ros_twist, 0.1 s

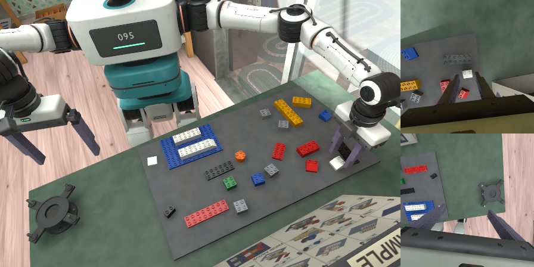R 495 -154 237, 0 0 -100, 0 -100 0, 128. L 524 574 56, 0 0 -100, 97 25 0, 48. Base. Camera 896 176 718, -64 0 -77, 13 99 -10

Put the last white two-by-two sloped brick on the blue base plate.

right_twist: {linear: {x: 0.000, y: 0.000, z: 0.000}, angular: {x: 0.00, y: 0.00, z: 0.00}}
right_gripper: {position: 0.128}
left_twist: {linear: {x: 0.002, y: 0.006, z: -0.001}, angular: {x: -0.02, y: 0.01, z: 0.03}}
left_gripper: {position: 0.047}
cmd_vel: {linear: {x: 0.000, y: 0.000}, angular: {z: 0.00}}
